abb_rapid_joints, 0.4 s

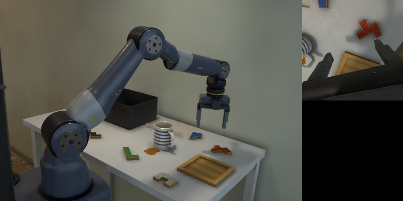R joints 18 50 52 0 78 -57, 615 -174 117, 0 1 -100, 64 -77 -1, 92. Torso joints 531. Base. Camera -377 -680 534, 74 61 -29, 65 -76 5
MoveAbsJ [17.5,50.0,52.5,0.2,77.8,-57.4], vmax, fine, tool0;
g_MoveTo 92.0;
Set_torso [530.8];
Set_base [0.0,0.0,0.0];

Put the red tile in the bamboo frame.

MoveAbsJ [19.6,60.1,41.3,0.3,78.5,-72.6], vmax, fine, tool0;
Set_base [0.0,0.1,0.0];
